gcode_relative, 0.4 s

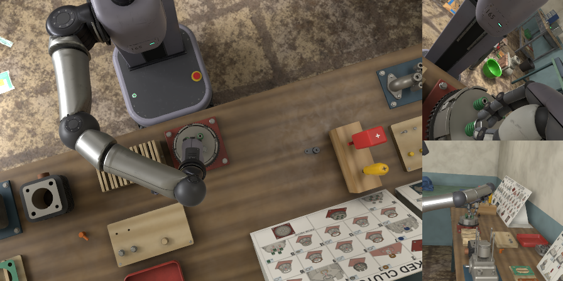R 455 34 118, 0 0 -100, -95 32 0, 8, tips 13 27 105, 21 48 106, 5 49 106, -8 34 55. Base. Camera 548 61 1122, -11 3 -99, 30 95 0

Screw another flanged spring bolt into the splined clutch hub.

G91 G1 X-0.5 Y-0.2 Z0.2 A0.1 B0.1 C-4.4 S0.0
M100 (thumb) 0.8 13.2 -2.5
M100 (index) -1.1 -0.3 -1.0
M100 (middle) 0.0 -7.3 -2.2
M100 (ring) 0.0 0.0 -2.8
